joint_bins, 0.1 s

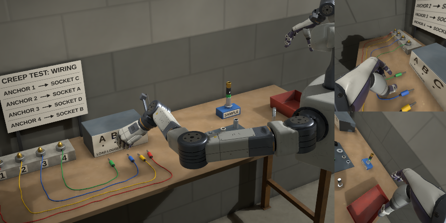R joints 13 85 41 113 92 -107 21, 369 -459 359, 0 0 -100, 100 0 0, 96, tips 15 -12 123, 21 106 124, 4 106 125, -13 107 122, -28 104 102. L joints 84 46 -87 81 42 -72 117, 737 338 117, 44 -21 -87, -44 -90 0, 19, tips 15 -23 125, 15 -70 125, 6 -43 74, -10 -40 66, -21 -39 59. Torso joints 654. Base. Camera -372 1426 1022, 57 -69 -45, -79 -62 -4

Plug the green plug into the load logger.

128 128 128 128 128 128 128 255 128 128 128 128 128 128 128 128 128 128 128 128 128 128 128 124 127 129 118 128 137 123 49 128 128 128 128 128 128 128 128 128 128 128 128 128 128 128 128 128 128 128
